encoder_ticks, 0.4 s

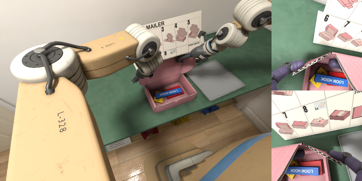R joints 90 20 -100 94 -60 -27 -99, 513 -110 155, 50 17 -85, -14 -95 -27, 47, tips 0 -31 129, 0 32 131. L joints 88 18 -98 94 -65 -30 -94, 508 109 154, 51 -13 -85, 19 -95 26, 46, tips 0 31 130, 0 -32 130. Torso joints 555. Base. Camera 128 240 610, 55 -11 -83, -30 -95 -7
3068,2272,914,3112,1361,1737,918,47,0,-31,129,0,32,131,3054,2254,938,3117,1310,1706,981,46,0,31,130,0,-32,130,555,0,0,2048

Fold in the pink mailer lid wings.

3081,2107,905,3032,1202,1702,1248,38,0,-29,129,0,26,130,3081,2079,902,3014,1169,1701,1313,38,0,29,130,0,-27,129,553,0,0,2048
